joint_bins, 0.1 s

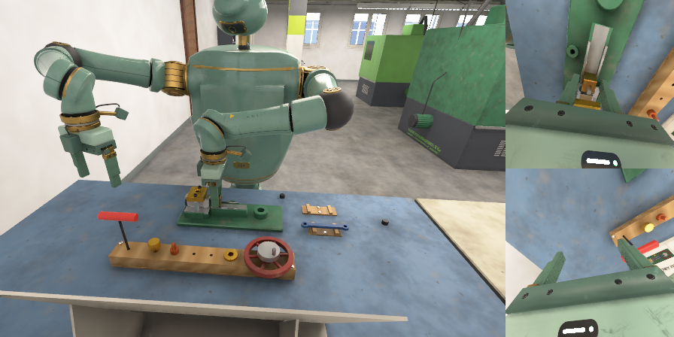R joints 120 56 -112 104 -110 102 -147, 471 -302 180, 0 0 -100, 34 94 0, 98. L joints 96 4 -102 100 116 -94 34, 374 -47 67, 0 0 -100, 100 0 0, 38. Torso joints 344. Base. Camera 953 88 473, -88 -5 -46, -7 100 2

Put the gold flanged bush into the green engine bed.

128 128 128 128 128 128 128 227 131 129 129 129 131 127 129 89 128 128 128 128
